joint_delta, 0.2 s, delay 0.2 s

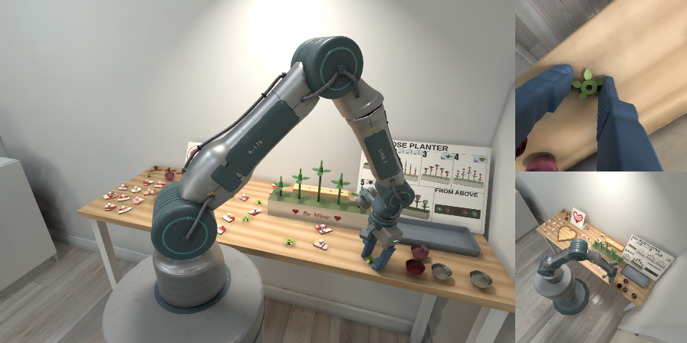R joints 58 41 109 18 33 -19, 339 -419 15, 14 10 -99, 80 57 17, 34. Torso joints 156. Base. Camera -380 -281 600, 87 25 -41, 27 -96 -2

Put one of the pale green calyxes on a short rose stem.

R474415473463592639466 B500500500
